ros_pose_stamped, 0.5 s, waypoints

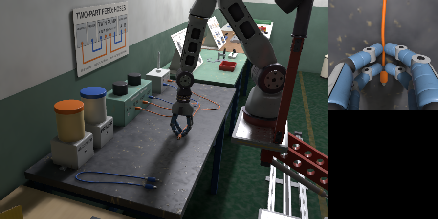R 601 119 16, 0 0 -100, -100 -6 0, 1, tips 18 -7 148, 18 9 148, -18 10 146, -18 -9 146. Base. Camera 281 1323 654, 29 -87 -39, -94 -33 4
pose: {position: {x: 0.6013, y: 0.1188, z: 0.0159}, orientation: {x: 0.728, y: -0.686, z: -0.001, w: 0.001}}
gripper: {position: 0.0006}
thumb: {thumb_x: 0.0185, thumb_y: -0.0074, thumb_z: 0.1477}
index: {index_x: 0.0184, index_y: 0.0092, index_z: 0.1475}
middle: {middle_x: -0.0184, middle_y: 0.0095, middle_z: 0.1462}
ring: {ring_x: -0.0184, ring_y: -0.0095, ring_z: 0.1461}
base: {forward: 0.0000, left: 0.0000, turn_left: 0.000}

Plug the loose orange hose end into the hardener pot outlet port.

pose: {position: {x: 0.6022, y: 0.1357, z: 0.0416}, orientation: {x: 0.725, y: -0.689, z: -0.001, w: 0.001}}
gripper: {position: 0.0002}
thumb: {thumb_x: 0.0185, thumb_y: 0.0001, thumb_z: 0.1442}
index: {index_x: 0.0184, index_y: -0.0013, index_z: 0.1430}
middle: {middle_x: -0.0184, middle_y: 0.0029, middle_z: 0.1438}
ring: {ring_x: -0.0184, ring_y: -0.0030, ring_z: 0.1436}
base: {forward: 0.0000, left: -0.0002, turn_left: 0.000}
